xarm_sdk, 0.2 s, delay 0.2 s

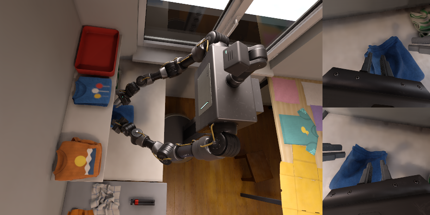R 611 -95 82, 59 38 -71, 54 -84 0, 23. L 613 42 80, 59 -38 -71, -55 -84 0, 24. Base. Camera 443 387 1434, -12 -34 -93, -99 -4 14
right.set_servo_cartesian([610.8, -95.0, 81.5, 179.9, -44.7, 33.0])
right.set_gripper_position(181)
left.set_servo_cartesian([612.6, 41.8, 80.3, -179.9, -44.5, -33.2])
left.set_gripper_position(182)
base.move(0.0, 0.0, 0.0)

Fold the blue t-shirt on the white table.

right.set_servo_cartesian([609.4, -94.1, 82.2, 179.9, -44.8, 33.0])
left.set_servo_cartesian([611.6, 41.3, 81.5, -179.9, -44.6, -33.2])
base.move(0.2, 0.0, 0.0)
